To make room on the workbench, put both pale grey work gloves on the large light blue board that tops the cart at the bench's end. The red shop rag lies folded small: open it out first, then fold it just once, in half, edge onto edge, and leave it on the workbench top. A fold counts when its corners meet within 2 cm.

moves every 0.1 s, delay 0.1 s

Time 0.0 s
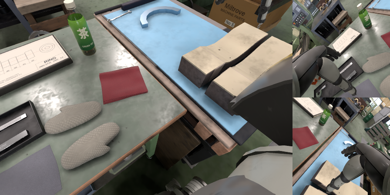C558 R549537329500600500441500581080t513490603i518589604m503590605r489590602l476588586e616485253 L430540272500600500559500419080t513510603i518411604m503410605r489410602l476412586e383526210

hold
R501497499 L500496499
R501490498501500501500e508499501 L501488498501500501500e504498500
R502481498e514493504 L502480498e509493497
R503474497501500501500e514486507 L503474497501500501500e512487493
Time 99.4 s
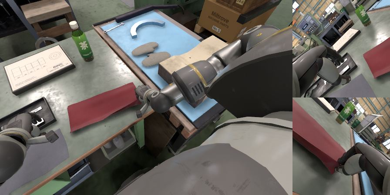C558 R492637334488597520449477583000t513532605i518542606m504543606r490538602l476539592e575560328 L416605287486597520556525421036t513485604i517436605m503436605r489436602l477434592e390572194

hold
hold
L501501500
L505509502503502501500
L511519504506504503500
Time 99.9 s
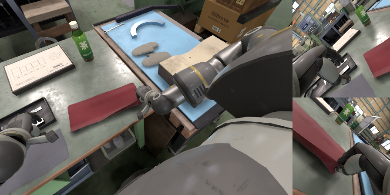C558 R492637334488597520449476583000t513532605i518542606m504543606r490538602l476539592e575560328 L416606288486597521555525421036t513485604i517436605m503436605r489436602l477434592e391573193

L518529506508506505500
L522537507510507507500
L522541507511507507500e519523496
L518539507511507506500e517519498
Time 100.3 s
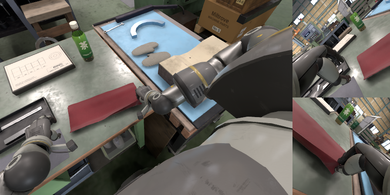C558 R492637334488597520449476583000t513532605i518542606m504543606r490538602l476539592e575560328 L424619291480592535545540420036t513485604i517436605m503436605r489436602l477434592e398583192

L510533506509504504500
L503527505506502503500
L498520506504501502500
L497516507503500501500
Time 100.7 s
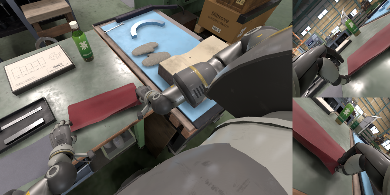C558 R492637334488597520449476583000t513532605i518542606m504543606r490538602l476539592e575560328 L428633294477586546538552423036t513485604i517436605m503436605r489436602l477434592e403589192

L495511509
L496507509
L497503505
L499500502
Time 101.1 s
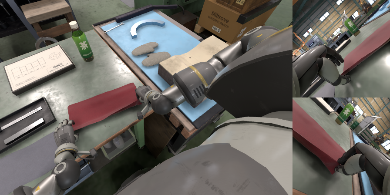C558 R492637334488597520449476583000t513532605i518542606m504543606r490538602l476539592e575560328 L426637298477585548538553424036t513485604i517436605m503436605r489436602l477434592e405590194

hold
hold
Lt500498500i500501500m500501500r500502500l500501500
Lt500495500i500504500m500505500r500505500l500504500
Lr500505500
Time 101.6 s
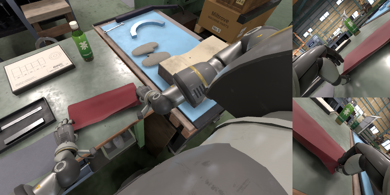C558 R492637334488597520449476583000t513532605i518542606m504543606r490538602l476539592e575560328 L426637298477585548538553424035t513484604i517437605m503436605r489437602l477435592e405590194

Lt500496500i500504500m500504500r500505500l500505500
Lt500496500i500504500m500504500r500505500l500505500
Li500504500m500504500r500505500l500505500
Lt500497500i501504500m500504500r500505500l500505500
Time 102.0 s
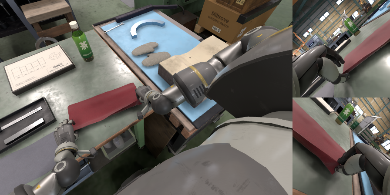C558 R492637334488597520449476583000t513532605i518542606m504543606r490538602l476539592e575560328 L426637298477585548538553424024t513479604i517442605m503442605r489444602l477441592e405590194

Lt500497500i501504500m500505500r500505500l500505500
Lt500496500i500504500m500504500r500505500l500505500
Li500504500m500505500r500505500l500506500
Lt500496500i500504500m500505500r500505500l500506500
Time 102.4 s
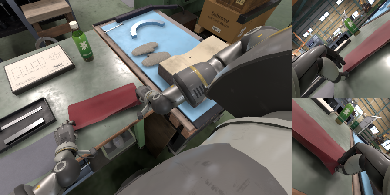C558 R492637334488597520449476583000t513532605i518542606m504543606r490538602l476539592e575560328 L426637298477585548538553424015t513475604i518447605m503448605r489450602l477447592e405590194

Lt500496500i500504500m500505500r500505500l500506500
Lt500496500i500504500m500505500r500505500l500506500
Lt500496500i500504500m500505500r500505500l500506500
Lt500496500i500505500m500505500r500505500l500506500
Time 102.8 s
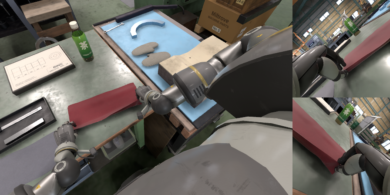C558 R492637334488597520449476583000t513532605i518542606m504543606r490538602l476539592e575560328 L426637298477585548538553424006t513471604i518451605m503454605r489456602l477454592e405590194

Lt499496500i500505500m500505500r500505500l500505500
Lt499496500i500505500m500505500r500504500
L500497500497500499500t500495500i500505499m500505500
L501494499495499498500t500494500i500506499
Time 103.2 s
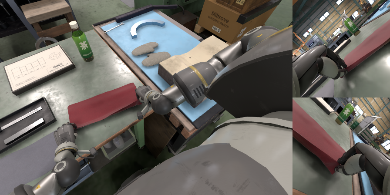C558 R492637334488597520449476583000t513532605i518542606m504543606r490538602l476539592e575560328 L426637298477585547538553424000t513469605i518456606m503458606r489461603l476460592e404590194

L502491499493499496500t500492499e492493506
L502490499491499495500t500493498i499503499m501503498
L501491500492499496500t501486495i498507498m501504498
L501494499494500498500t502481492i498510496m501505497
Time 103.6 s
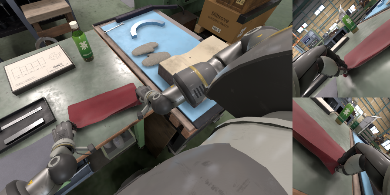C558 R492637334488597520449476583000t513532606i518542606m504543606r490538602l476539592e575560328 L427633297481591537542542419000t512465605i518458605m503461606r489462602l477460592e401587197

L501497499497500499500t502480491i499511495m501506497
hold
hold
Lt501492497i498505498m499499498r500496500l500496500
